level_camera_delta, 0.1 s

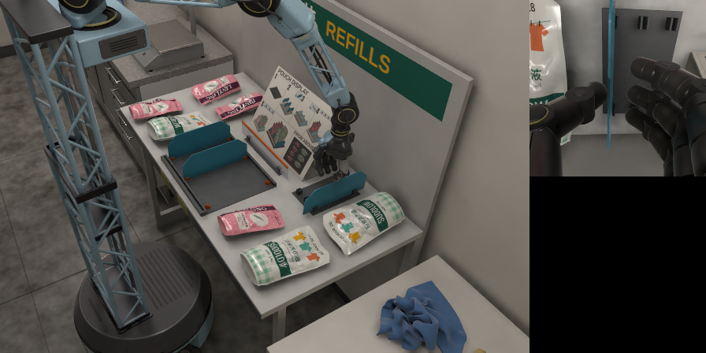R 239 1144 1338, -4 100 5, -50 -6 86, 20, tips 0 -23 176, 30 20 178, 0 20 178, -30 21 178. Camera 1301, 0 66 75, 100 0 0

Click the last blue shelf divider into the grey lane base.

R521504512500500499499t500500500i500500500m500500500r500500500
